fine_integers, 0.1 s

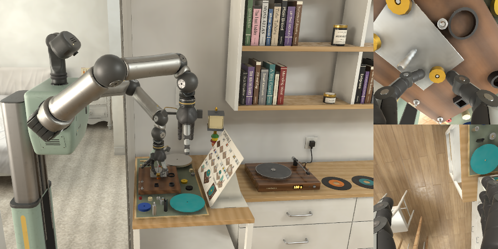R 570 -199 453, 0 0 -100, 0 100 0, 126, tips 0 -75 145, 23 74 147, 0 74 147, -23 74 147. L 442 318 73, -2 2 -100, 74 -67 -2, 31, tips 0 25 145, 23 -102 130, 0 -24 146, -23 -103 129. Base. Camera 519 -1476 954, 4 95 -32, 100 -3 2
57037,-19893,45301,-8,-31399,20,12610,0,-7530,14509,2303,7362,14674,0,7362,14674,-2303,7363,14674,44172,31806,7279,-28540,-12616,121,3114,0,2476,14503,2303,-10193,12962,0,-2408,14603,-2303,-10258,12924,0,0,0

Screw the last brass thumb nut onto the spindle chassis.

57094,-19884,45271,-9,-31395,20,12610,0,-7528,14510,2303,7360,14675,0,7360,14675,-2303,7360,14675,44278,31734,7207,-28387,-12918,149,3104,0,2513,14506,2303,-10244,12915,0,-2369,14659,-2303,-10256,12927,-2,-12,-1
